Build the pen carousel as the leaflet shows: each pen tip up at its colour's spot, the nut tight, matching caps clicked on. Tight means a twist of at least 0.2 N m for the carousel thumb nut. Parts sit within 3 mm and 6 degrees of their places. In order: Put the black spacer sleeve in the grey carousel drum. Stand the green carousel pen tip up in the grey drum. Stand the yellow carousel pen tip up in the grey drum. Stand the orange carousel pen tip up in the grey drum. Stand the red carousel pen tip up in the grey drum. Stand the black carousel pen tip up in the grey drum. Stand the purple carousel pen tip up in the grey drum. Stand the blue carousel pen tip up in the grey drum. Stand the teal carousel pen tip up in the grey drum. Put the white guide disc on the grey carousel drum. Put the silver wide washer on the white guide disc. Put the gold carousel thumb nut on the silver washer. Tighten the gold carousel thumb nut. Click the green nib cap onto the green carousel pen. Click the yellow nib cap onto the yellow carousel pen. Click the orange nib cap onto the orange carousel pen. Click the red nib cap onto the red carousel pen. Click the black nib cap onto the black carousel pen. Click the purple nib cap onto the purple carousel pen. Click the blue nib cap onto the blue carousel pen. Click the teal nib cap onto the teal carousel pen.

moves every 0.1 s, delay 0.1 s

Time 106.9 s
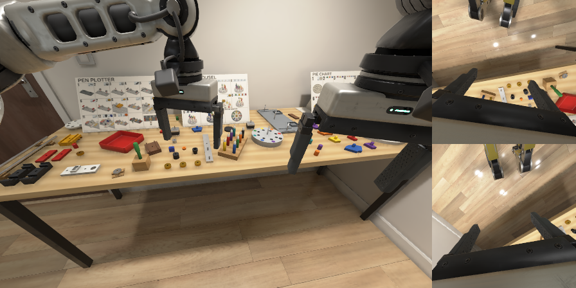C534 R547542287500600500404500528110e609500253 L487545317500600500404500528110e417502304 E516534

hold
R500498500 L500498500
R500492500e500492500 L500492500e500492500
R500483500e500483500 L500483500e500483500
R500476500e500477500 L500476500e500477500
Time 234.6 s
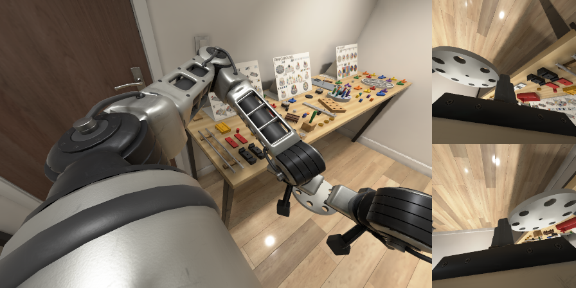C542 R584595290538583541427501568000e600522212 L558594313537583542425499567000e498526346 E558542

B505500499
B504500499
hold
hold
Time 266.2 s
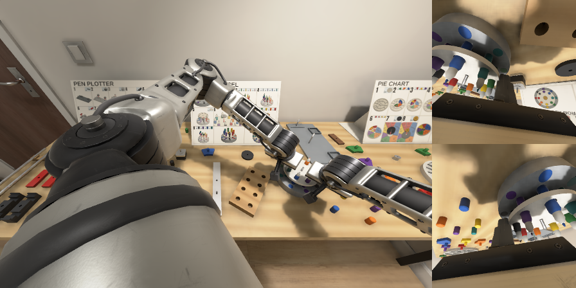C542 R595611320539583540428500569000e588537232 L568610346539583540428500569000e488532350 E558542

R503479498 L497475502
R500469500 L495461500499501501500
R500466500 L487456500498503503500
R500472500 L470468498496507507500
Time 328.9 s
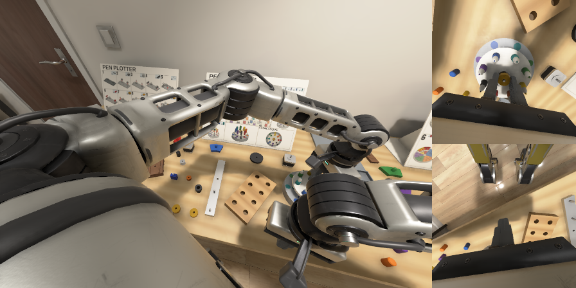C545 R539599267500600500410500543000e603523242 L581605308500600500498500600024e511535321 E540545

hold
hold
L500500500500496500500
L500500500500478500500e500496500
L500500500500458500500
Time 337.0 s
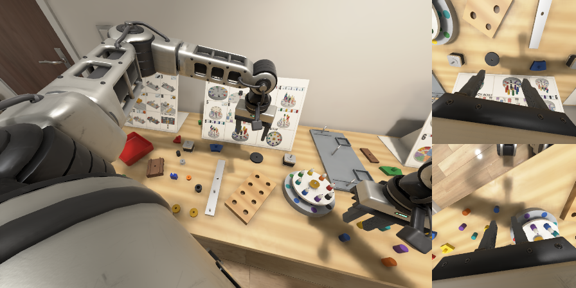C545 R591598278500600500410500543031e617523215 L530586348506598518408499539078e458520340 E540545

R551502511e501502497 L457500534505497498500
R541511509e500506502 L456500534504497498500
R524527505 L456500534504497499500
R510532502 L457500535505497499500
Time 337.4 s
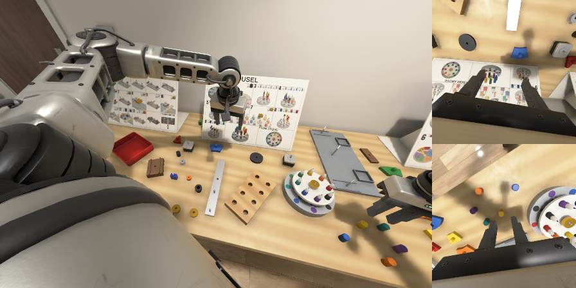C545 R610602282500600500410500544031e618525213 L511587362508597524406499535078e439522337 E540545

R503526501 L457499535505497498500
R500515501 L456499535504497498500
L456500534504497499500
R500501500 L457500534505497499500
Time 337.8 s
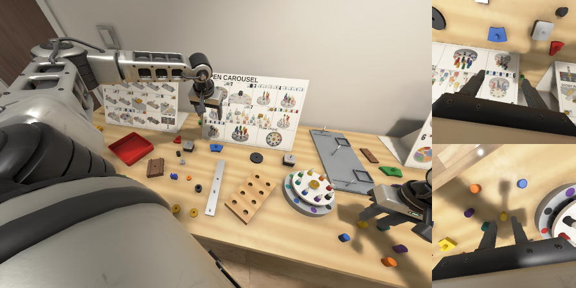C545 R611612283500600500410500543031e617531216 L493586377510595531405500531078e424526331 E540545

L457499534505497498500
L459506533504497498500
L463518529504497499500
L474530521503498499500
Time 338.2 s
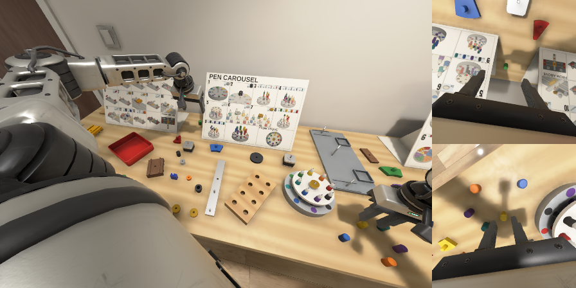C545 R611612283500600500410500543031e617531215 L475588391511592537404500527078e415529325 E540545

L487539510
L497538502
L500528500
L501516499
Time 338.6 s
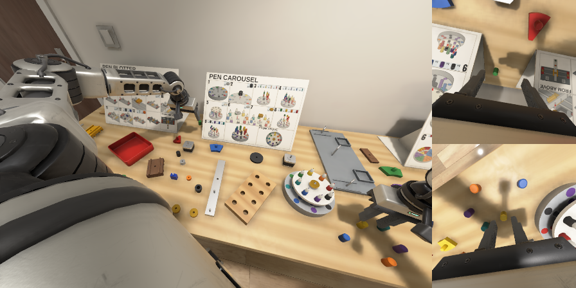C545 R611612283500600500410500543031e617531215 L470603395511592539403500526078e415531325 E540545

hold
L500501500
hold
L500500500
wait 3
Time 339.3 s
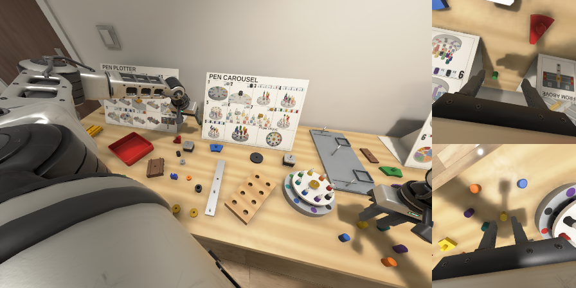C545 R611612283500600500410500543031e617531215 L470606395511591539403500526078e416532326 E540545

Re501500500 L501506507e508497506
L503512514
L504516519
L504519520
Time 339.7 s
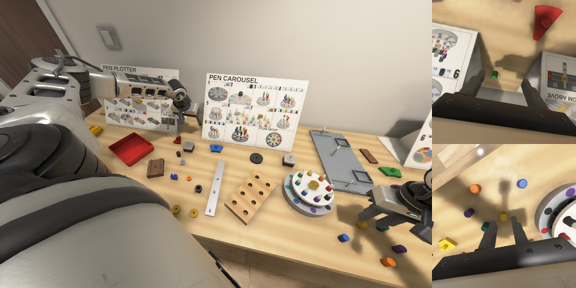C545 R611612283500600500410500543031e617531215 L471610399511592539403500526078e419532328 E540545

L504518521501500500500
L504518520
L503515516
L503512513
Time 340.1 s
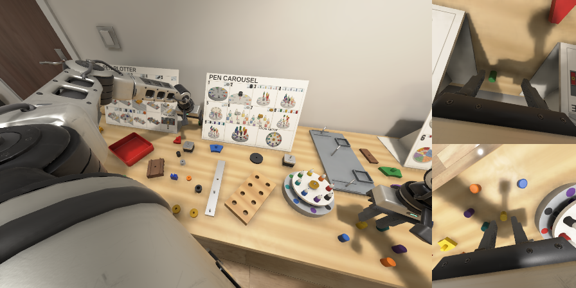C545 R611612283500600500410500543031e617531215 L472618408511591539403500525078e428535333 E540545

L502509510
L502507509
L501504505
hold
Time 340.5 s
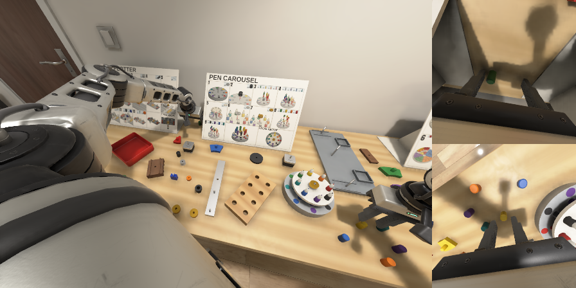C545 R611612283500600500410500543031e617531215 L473621412511591539403500525078e434537335 E540545

hold
L500500500500500500460
L500500500500500500460
L500500500500500500460
L500500500500500500488
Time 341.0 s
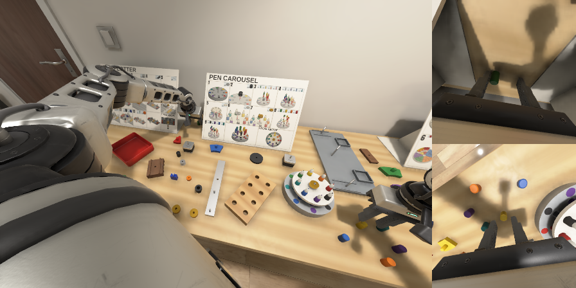C545 R611612283500600500410500543031e617531215 L473621412511591539403500525042e434538335 E540545

hold
hold
L500500500500500500470
hold
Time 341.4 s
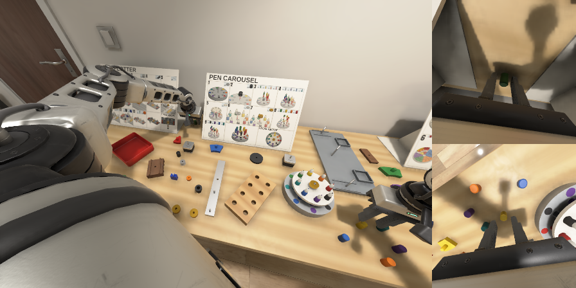C545 R611612283500600500410500543031e617531215 L473621412511591540403500525030e434538335 E540545

hold
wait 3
L499496497
L498489493
L497481486
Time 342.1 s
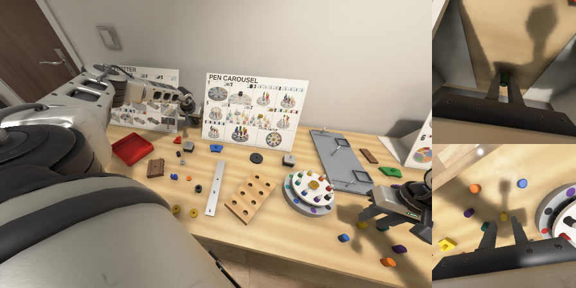C545 R611612283500600500410500543031e617531215 L473620411511591539403500526016e434537335 E540545

L496474478
L494471473
L494471471
L495476475
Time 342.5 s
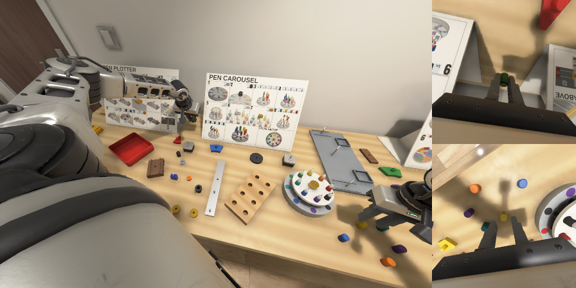C545 R611612283500600500410500543031e617531215 L471609402511591540403500525016e423533330 E540545

L496482482
L498490490
L499496496
hold
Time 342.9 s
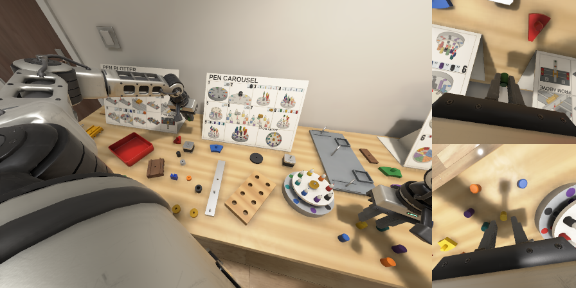C545 R611612283500600500410500543031e617531215 L470603395511591540403500525016e415531325 E540545

L500500500
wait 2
L500489500
L501476499
L507464495
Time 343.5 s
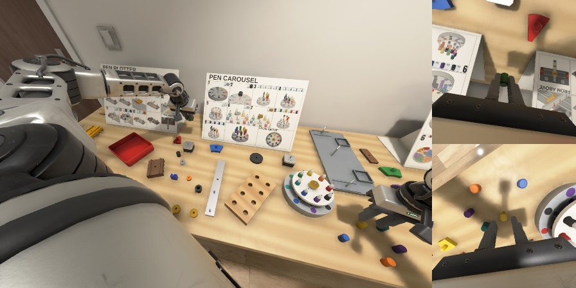C545 R611612283500600500410500543031e617531215 L470601395511591540403500525016e414531324 E540545

L516462488
L529473479
L539489472
L544498469
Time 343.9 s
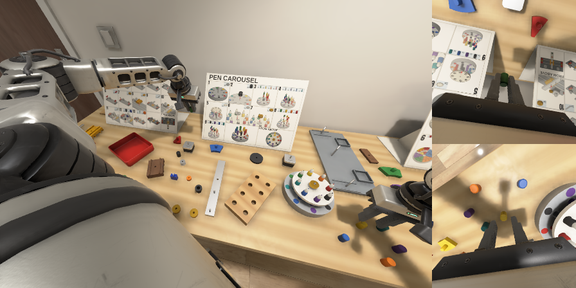C545 R611612283500600500410500543031e617531215 L476587390511591540403500525016e414529324 E540545

L545500467
L545500467e526489515
L545500468e529486516
L545499468
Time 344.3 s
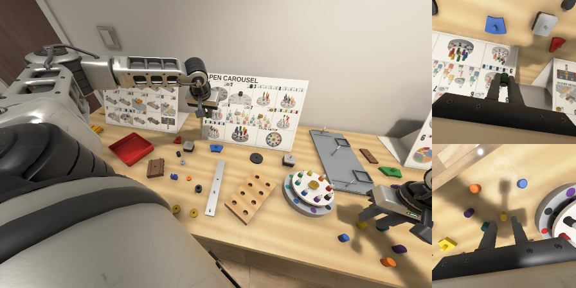C545 R611612283500600500410500543031e617531215 L498586374510591540403500525016e426525332 E540545

L544501467
L544500467
L544501467
L545500468
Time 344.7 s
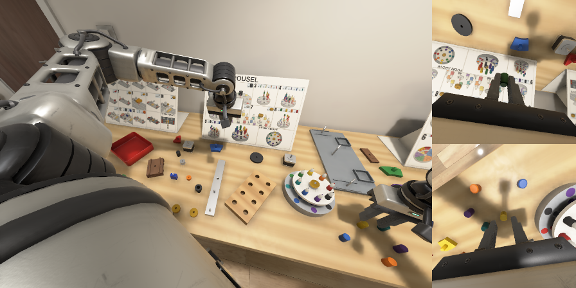C545 R611611283500600500410500543031e617531215 L517586360510591540403500525016e442522338 E540545

L544500468e550492507
L545500467
L545500467
L544500467
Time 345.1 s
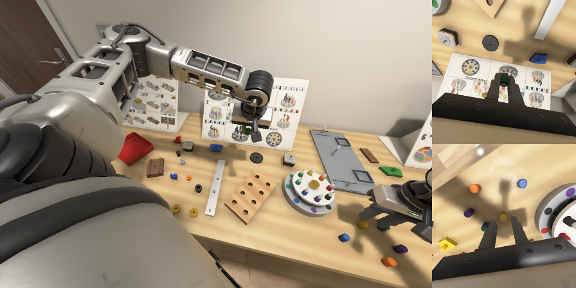C545 R611611283500600500410500543031e617531215 L533586348510591540403500525016e458520340 E540545

L544500468
L544500468
L545500468500500500500
L545500467
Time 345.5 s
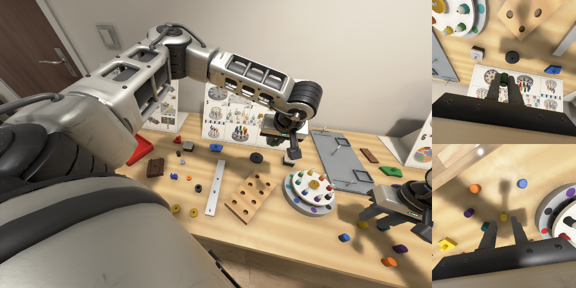C545 R611612283500600500410500543031e617531215 L552586335510591540403500525016e480520337 E540545

L543502468
L537511473
L529520479
L516522488
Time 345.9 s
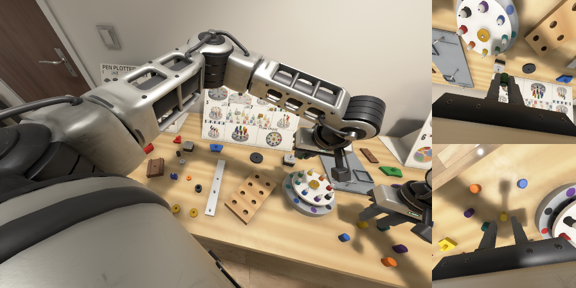C545 R611612283500600500410500543031e617531215 L570588322510591539403500525016e500523329 E540545

L506518495
L501510499
L500504500
hold
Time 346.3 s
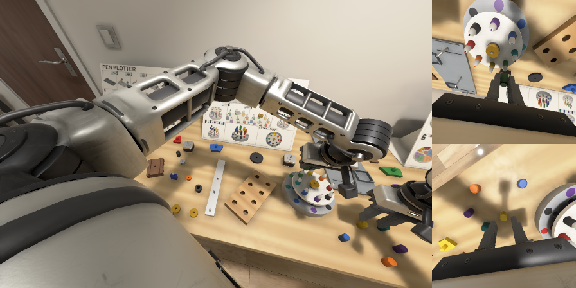C545 R611612283500600500410500543031e617531215 L574595318510591540403500525016e505527326 E540545

hold
hold
L500506500
L500513500
L500517500
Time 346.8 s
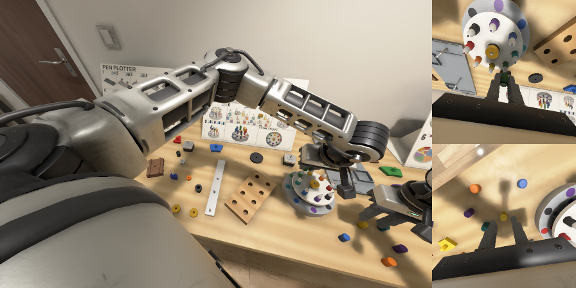C545 R611612283500600500410500543031e617531215 L574597318510591539403500525016e505528326 E540545

L500517501
L500515501
L500513499
L499513499
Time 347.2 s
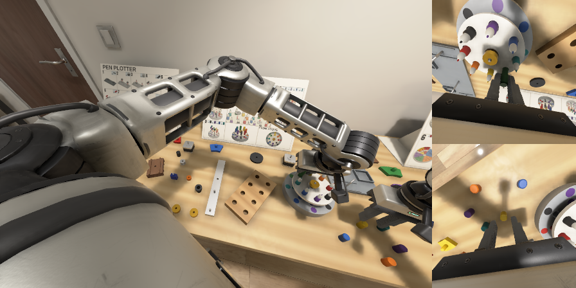C545 R612611283500600500410500543031e618531216 L575602319511591540403500525016e506531325 E540545

hold
L499505500
L499498500
L499492500
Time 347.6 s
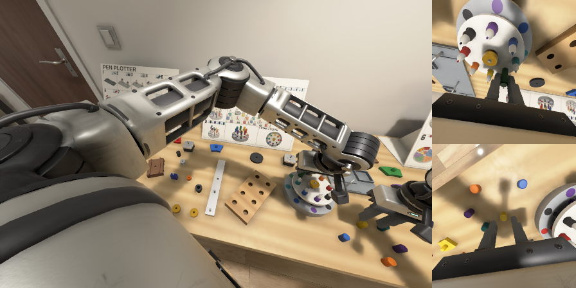C545 R611612283500600500410500543031e617531215 L574602318510591540403500525016e506531325 E540545

L500488500
hold
L500497500
hold
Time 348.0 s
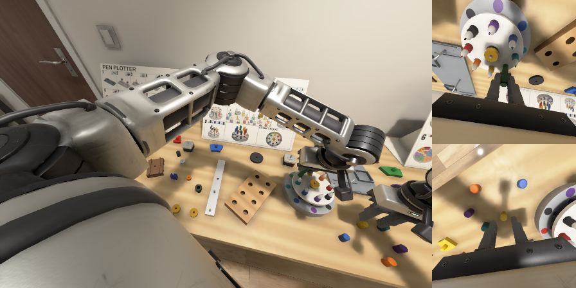C545 R611611283500600500410500543031e617531215 L574598318510591539403500525016e505529325 E540545

hold
hold
R500512499 L500504500
R500522499 L500508500
R500524499 L500509500
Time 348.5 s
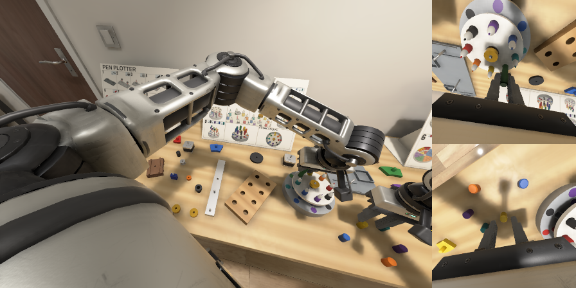C545 R611615282500600500410500544031e617532216 L574599318510591539403500525016e506529325 E540545

R500517500 L500507501500500500510
R500509500 L500504500500500500508
hold
hold
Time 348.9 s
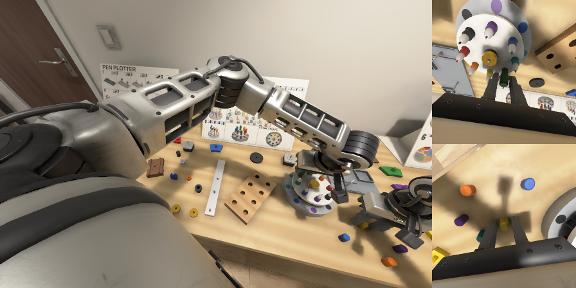C545 R611621282500600500410500543031e617536217 L574602318510591540403500525024e506531325 E540545

R500500500500500500469
hold
hold
hold
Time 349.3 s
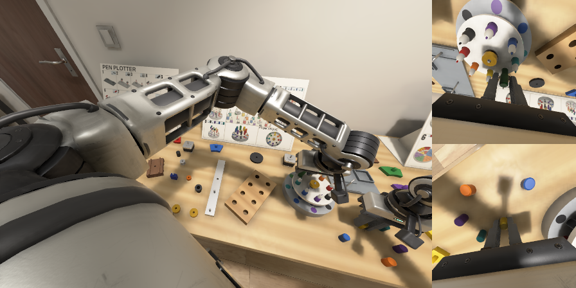C545 R612621282500600500410500543017e617536217 L574602318510591540403500525024e506531325 E540545

L500498500
L499488501
R500498500 L495477502500499500500
R500489500 L481473505500496500500
R500477500e502485496 L464476509500492500500
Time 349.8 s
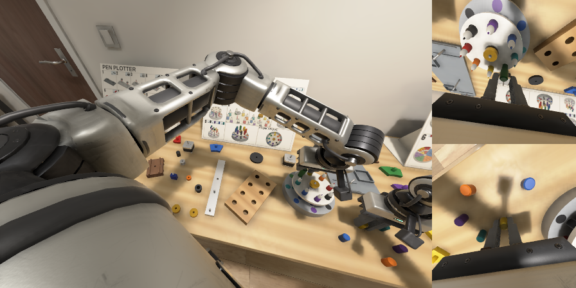C545 R611620282500600500410500543017e617536217 L574597319510591540403500525024e505528326 E540545

R500462500 L451485513500489500500e465484519
R499453500 L446495514500488500507
R497449503 L444500514500488501500
R494453508 L443501515500487501500
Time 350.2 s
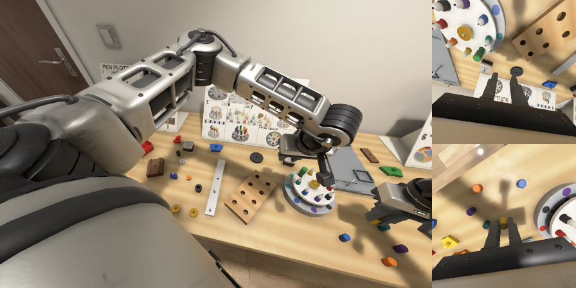C545 R611606282500600500410500543017e618527214 L555590323505591541401501511031e491521334 E540545

R484468522 L443501515500487501500
R473486535 L443501514500487500500
R467496542 L443501514500487500500
R467499543e478498546 L443501514499487501500
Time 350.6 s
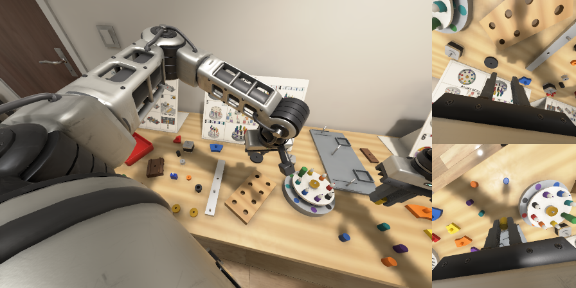C545 R605592291500600500410500543017e615522221 L531590329498591541400501493031e471521339 E540545

R467499543e475500544 L443500514500487501500
R468499543e472502542 L443500514500487501500
R469501539e471506539 L444500514500488501500
R473503534 L444500514500488500500
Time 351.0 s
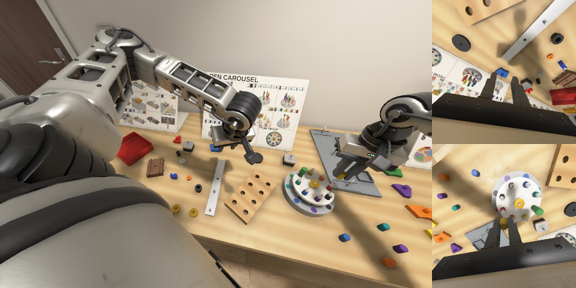C545 R591591309500600499410501543017e604522240 L507590335490591539403500474031e448522339 E540545

R483509522 L444500513500487500500
R493512510 L444500513500487501500
R499509502 L444500514500488501500
L444500514500488501500
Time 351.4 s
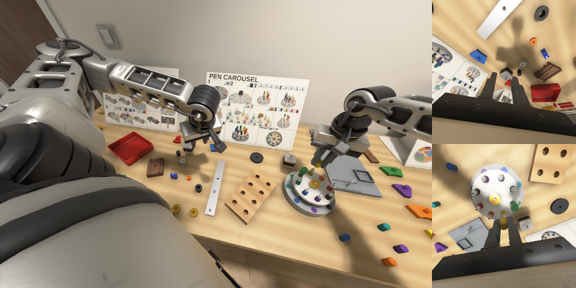C545 R583595319500600500410500543017e596526250 L480590341482591536411500455031e416528326 E540545

R500500500 L444500513500487500500
L444500513500487500500
L444500513500487501500
L444500513500488501500e473515458
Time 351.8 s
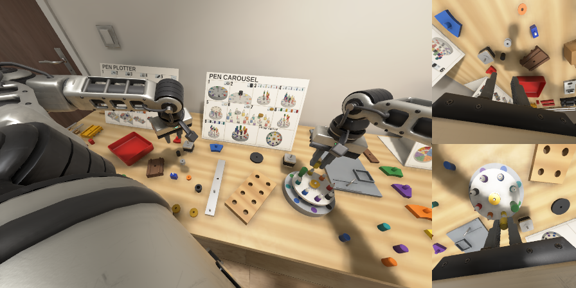C545 R583595319500600500410500543017e596526250 L460590346477592533419500441031e402533312 E540545

L444500513501488501500e479516460
L444500513501488500500e485514464
L444500513500487500500e488510469
L444500513500487501500e492507476
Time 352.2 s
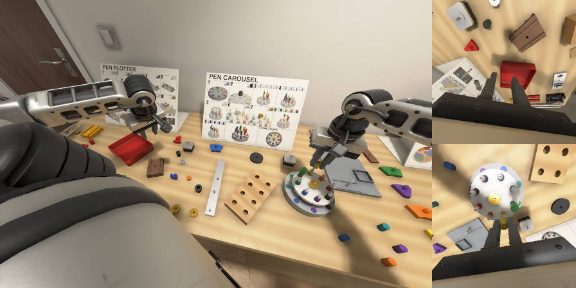C545 R583595319500600500410500543017e596526250 L436590352471591528431500428031e393539295 E540545

L445500513500488501500e495504482
L445500513500488500500e496503485
L445500513501488500500e497502488
L445500513501488501500e499501495
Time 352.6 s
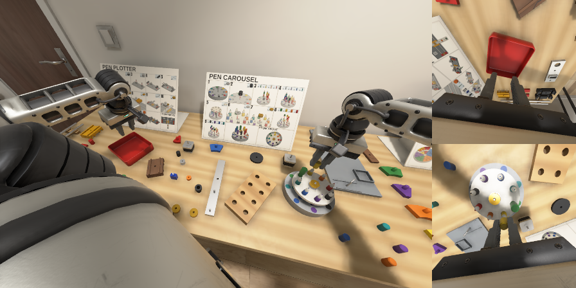C545 R583595319500600500410500543017e596526250 L412590358466592522445500416031e390542286 E540545

L445499513500487501500e500500500
L445500514500487500500e501499504
L445499514501488500500e502498509
L445499514501488501500e503497512
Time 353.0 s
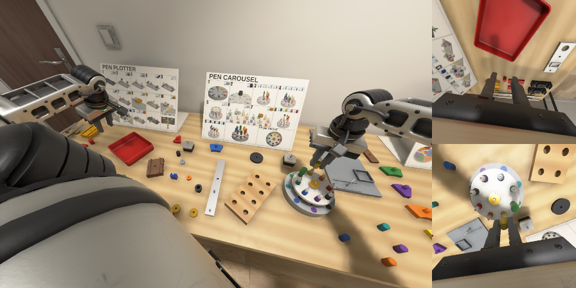C545 R583595319500600500410500543017e596526250 L388591363463592515462500408031e389542285 E540545

L446500513500488501500e505497517
L447502514500488501500e507495522
L452511513501489500500e508494525
L459519511501491501500e510496526
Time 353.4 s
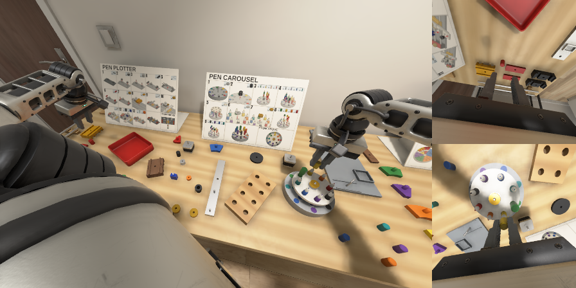C545 R583595319500600500410500543017e596526250 L362591369461592507481499402031e392539295 E540545

L476514507501494501500
L492505504
hold
hold
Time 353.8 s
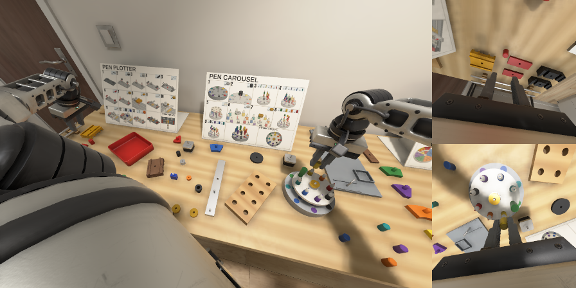C545 R583595319500600500410500543017e596526250 L353596371460592505489500401031e394539299 E540545

hold
hold
L500520500
L499538501
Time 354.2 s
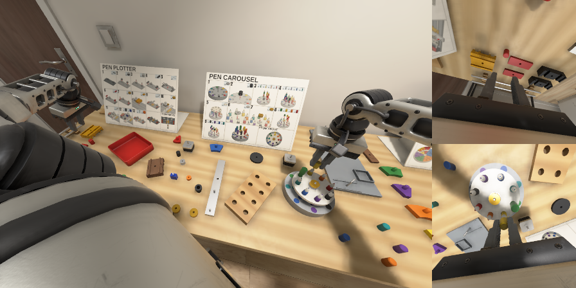C545 R583595319500600500410500543017e596526250 L353597371460591505488500401031e394539299 E540545

L499536501
L500523500e503505507
L501510500
L500503500
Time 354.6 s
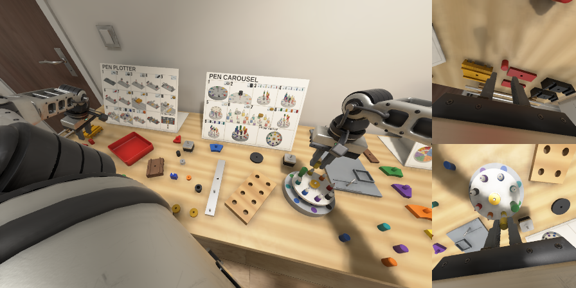C545 R583595319500600500410500543017e596526250 L353610371459591505488500401031e396540302 E540545

hold
hold
hold
R500507500
R500513500
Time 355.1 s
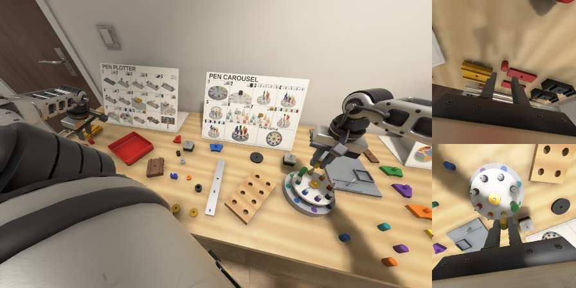C545 R583595319500600500410500543017e596526250 L353610371460591505488500401031e396540302 E540545

R500517500
R500517500
R500515500
R500513500
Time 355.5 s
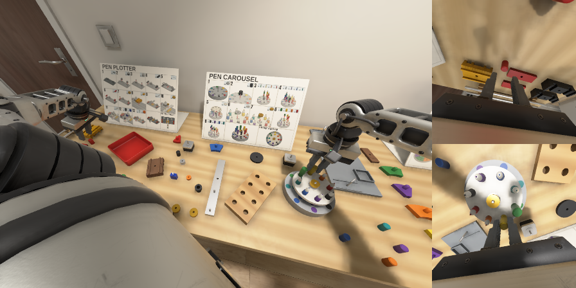C545 R583601320500600500410500544017e596530250 L353610371460591505488500401031e396540302 E540545

R500514499
R500512499
R500505499
R500498499
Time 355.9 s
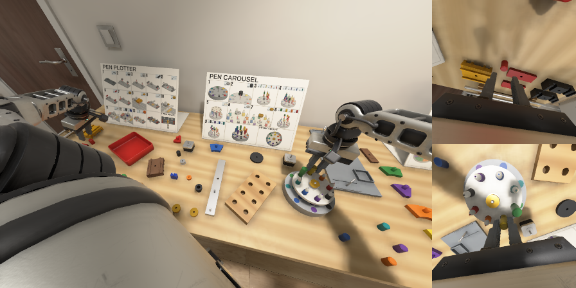C545 R583601320501600500410500544017e596530251 L353610371460591505488500401031e396540303 E540545

R500493499 L501500501
R500489500
R500491500
hold
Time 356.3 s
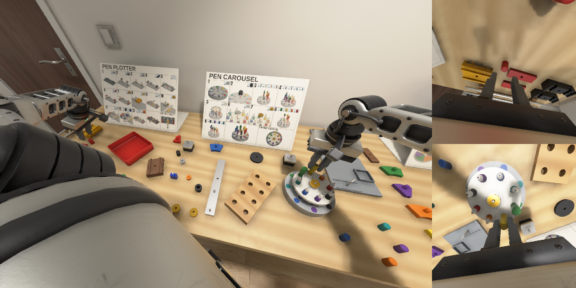C545 R583598319500600500410500543017e596528250 L353610371460591505488500401031e396540302 E540545

hold
hold
R500504500
R500507500
R500509500
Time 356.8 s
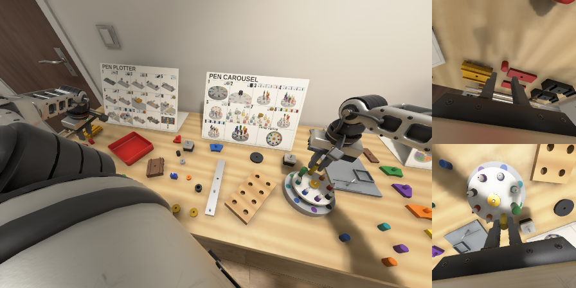C545 R583599319500600500410500543017e596528250 L353610371460591505488500401031e396540302 E540545

R500507500500500500510
R500505500500500500508
hold
hold
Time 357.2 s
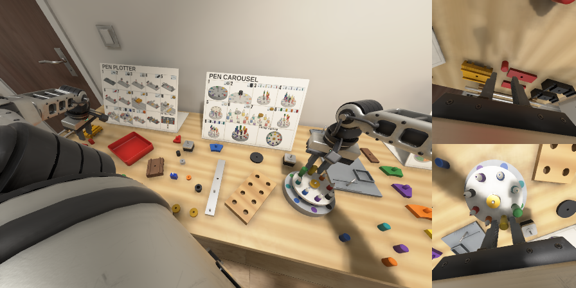C545 R583602319500600500410500544025e596530250 L353610371460591505488500401031e396540302 E540545

R499497500
R500488500
R502478497
R509478482
